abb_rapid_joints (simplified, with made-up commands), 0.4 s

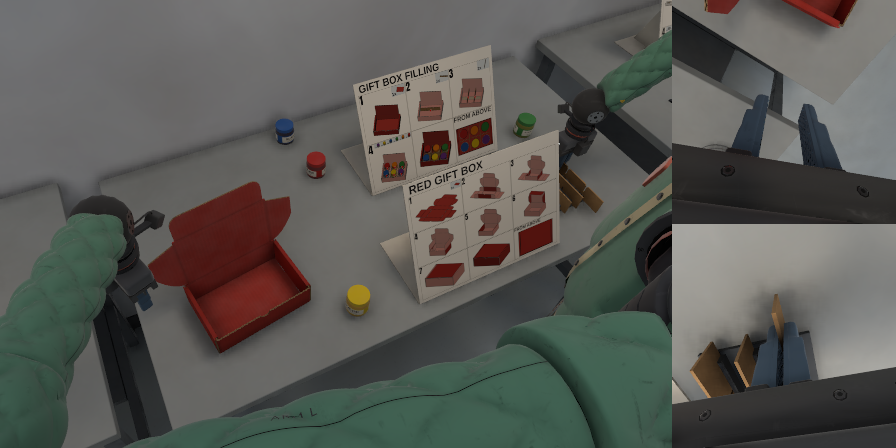R joints 78 93 -139 112 -123 36 -117, 307 -652 36, 0 0 -100, -46 -89 0, 2. L joints 93 56 -119 100 87 -63 -53, 757 388 254, 0 0 -100, -99 13 0, 30. Torso joints 940. Base. Camera 227 562 1076, 34 -50 -80, -80 -60 4
T_ROB_R: MoveAbsJ [78.3,93.5,-138.8,112.0,-123.0,35.6,-117.3], v10, fine, tool0;
T_ROB_R: g_MoveTo 2.5;
T_ROB_L: MoveAbsJ [92.9,56.0,-118.7,99.6,86.6,-63.4,-53.5], v10, fine, tool0;
T_ROB_L: g_MoveTo 30.3;
Set_torso [939.5];
Set_base [0.0,0.0,0.0];

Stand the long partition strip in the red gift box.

T_ROB_R: MoveAbsJ [78.0,95.0,-137.1,113.2,-122.6,37.4,-118.6], v50, fine, tool0;
T_ROB_R: g_MoveTo 0.1;
T_ROB_L: MoveAbsJ [92.5,55.8,-118.8,99.4,86.4,-63.0,-53.4], v10, fine, tool0;
Set_torso [945.2];
